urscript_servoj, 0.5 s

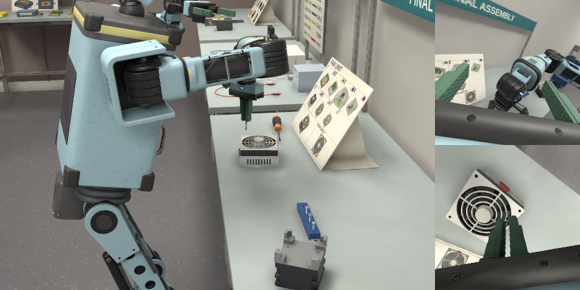R joints 109 2 -102 88 -85 79 -124, 414 62 141, -1 -1 -100, -49 87 -1, 8. L joints 44 47 13 134 -79 64 3, 386 216 461, 49 -87 -7, -86 -50 14, 110. Torso joints 489. Base. Camera -220 -1513 756, 29 87 -39, 94 -33 -2
servoj([1.9022, 0.0346, -1.7860, 1.5435, -1.4779, 1.3719, -2.1650]) # right
rq_move(237) # right
servoj([0.7638, 0.8157, 0.2296, 2.3394, -1.3814, 1.1177, 0.0438]) # left
rq_move(0) # left
set_torso([0.489])
set_base([0.000, 0.000, 0.0000])

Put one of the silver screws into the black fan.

servoj([1.8540, -0.0446, -1.8017, 1.4548, -1.5105, 1.3503, -2.4169]) # right
rq_move(255) # right
servoj([0.7584, 0.8138, 0.2316, 2.3386, -1.3806, 1.1184, 0.0402]) # left
set_base([0.000, 0.000, -0.0001])
